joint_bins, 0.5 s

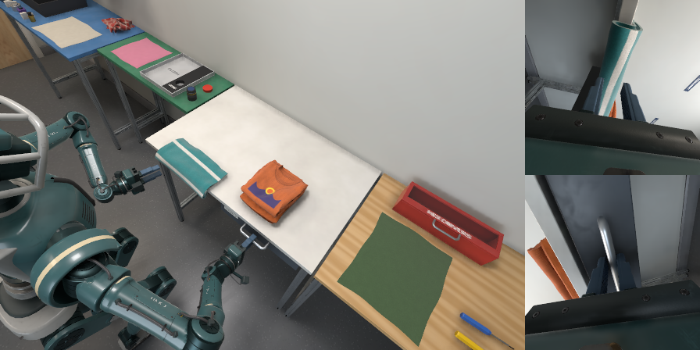R joints 69 77 -123 110 -57 -54 51, 480 -395 727, 99 0 -17, -17 -1 -99, 16. L joints 70 33 -125 129 -40 -97 22, 418 79 794, 98 -21 -4, 4 1 100, 28. Torso joints 251. Base. Camera 128 -620 1690, 51 33 -80, 63 -77 9

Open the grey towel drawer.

126 132 128 133 126 125 127 0 128 128 128 128 127 128 128 66 128 128 128 128
